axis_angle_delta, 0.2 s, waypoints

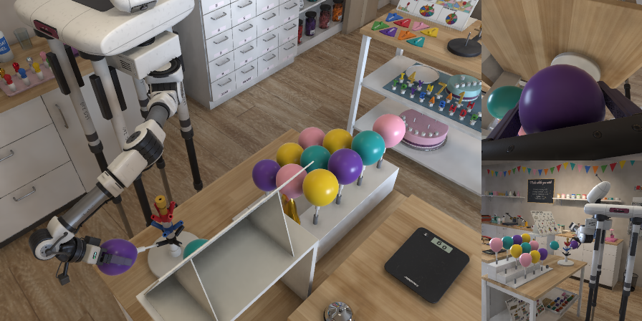R 502 -508 959, 30 58 -76, -90 -9 -43, 106. Base. Camera 1250 -767 2004, -47 54 -70, 78 63 -5

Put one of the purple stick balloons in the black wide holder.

position: 0.2 1.0 -0.8; rotation: 0.83 -0.28 0.47 1.0; gripper: 10.1
base: 0.0 0.0 0.0
